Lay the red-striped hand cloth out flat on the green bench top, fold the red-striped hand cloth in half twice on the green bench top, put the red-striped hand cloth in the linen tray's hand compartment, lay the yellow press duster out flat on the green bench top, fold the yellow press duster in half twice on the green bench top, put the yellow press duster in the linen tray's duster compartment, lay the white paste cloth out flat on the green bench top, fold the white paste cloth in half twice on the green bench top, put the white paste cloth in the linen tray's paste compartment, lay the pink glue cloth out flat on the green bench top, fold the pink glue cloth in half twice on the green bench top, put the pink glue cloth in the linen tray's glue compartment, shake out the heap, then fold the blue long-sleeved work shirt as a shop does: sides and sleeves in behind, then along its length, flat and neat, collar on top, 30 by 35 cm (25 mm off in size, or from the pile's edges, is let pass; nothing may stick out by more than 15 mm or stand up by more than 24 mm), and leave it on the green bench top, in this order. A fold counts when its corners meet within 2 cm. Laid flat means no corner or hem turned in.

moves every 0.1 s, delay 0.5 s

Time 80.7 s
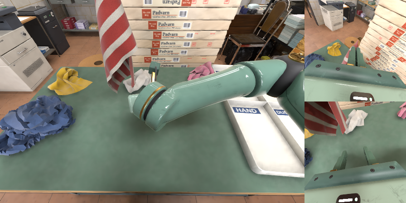C548 R497582328486566574598500519050e576542305 L475483356451541577584500554002e445482280 E500548

R489497519504500501500
R493498512
hold
hold
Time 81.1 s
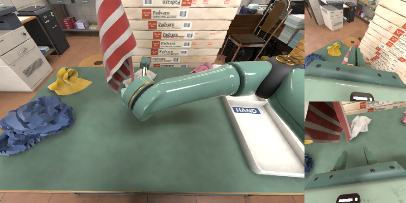C548 R491582337485561578598500518050e572544305 L475484356451541577584500554002e445482280 E500548

hold
hold
hold
hold
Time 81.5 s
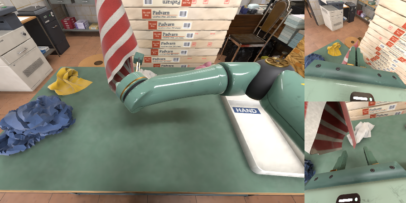C548 R486581344485557580598500518050e568545305 L475484356451541577584500554002e445482280 E500548

R499503504500500500503
R498506510500500500496
R498507512
R498507513
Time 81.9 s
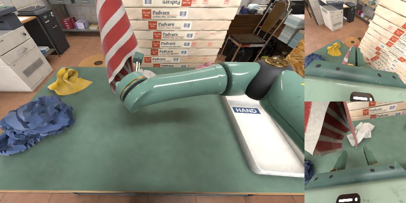C548 R486581344485557581598500518050e568545305 L475484356451541577584500554002e445482280 E500548

R498507512
R498506512501500500496
R498506512
R498506512e498500500
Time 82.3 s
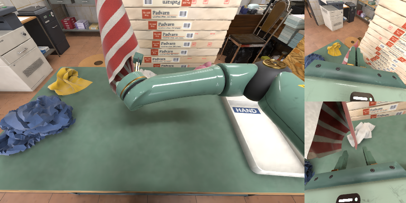C548 R486582347485557581598500518046e568546305 L475484356451541577584500554002e445482280 E500548

R498506512
R498505511
R499504506
R499501502500499500503
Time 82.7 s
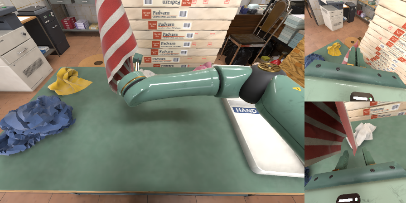C548 R485586353485557581598500518042e566548305 L475484356451541577584500554002e445482280 E500548

hold
R500499499500500500485
hold
hold
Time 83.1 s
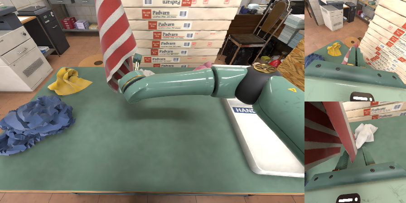C548 R484588358485557581598500518042e565549305 L475484356451541577584500554002e445482280 E500548

hold
R500499500500500501490
hold
R501499499500500500500
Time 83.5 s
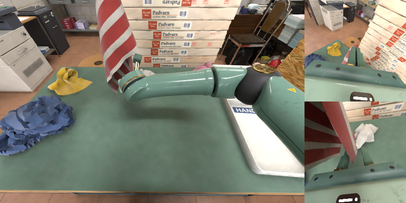C548 R484589358485557581598500519030e565549305 L475484356451541577584500554002e445482280 E500548

hold
R500499499500500500490
hold
hold
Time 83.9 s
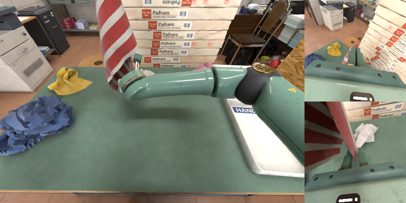C548 R484588358484557581598500519020e565549305 L475484356451541577584500554002e445482280 E500548

hold
R500500500500500500495
R500500500500500500495
hold
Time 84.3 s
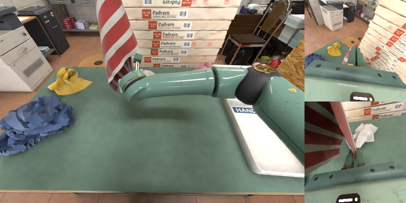C548 R484588358484557581598500519010e565549305 L475484356451541577584500554002e445482280 E500548

hold
R500499499
hold
hold
hold
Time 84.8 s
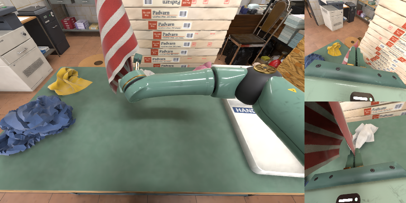C548 R484589358484557581598500519002e565549305 L475484356451541577584500554002e445482280 E500548

hold
hold
hold
hold
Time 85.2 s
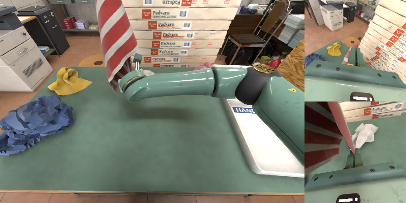C548 R484588358484557581598500519002e565549305 L475484356451541577584500554002e445482280 E500548

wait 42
R500498499 L500500500
R499496499e500510497 L500501500e500497499
R499492500501500500500e500517494 Le499494499
R501489499e500515491 Le498492499
R501486499e499510490 L500500499e498491500
R500484499e498507489 Le497489499
R500482499e496504488 Le497487499
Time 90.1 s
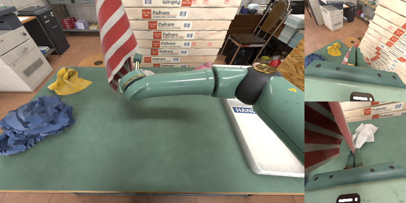C548 R484588358484557581598500519002e565549305 L475484356451541577584500554002e445482280 E500548

R500480499e495500487 L500500499e497486499
R500479499e495498486 Le497486500
R500479500e494497486 Le497485500
R500480500e493496486 Le498485500
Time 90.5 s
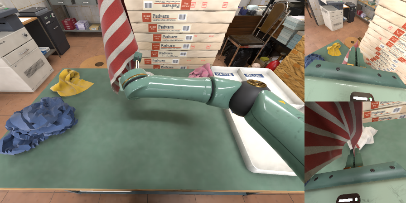C548 R484588360485557581598500519002e565559304 L475489359450541577584500554002e444484282 E500548

R500480499e492496486 L500500499e498486500
R500481499e492497486 Le498486500
R500482500e491498487 L500499499e499488500
R500485500e491499487 Le499489500
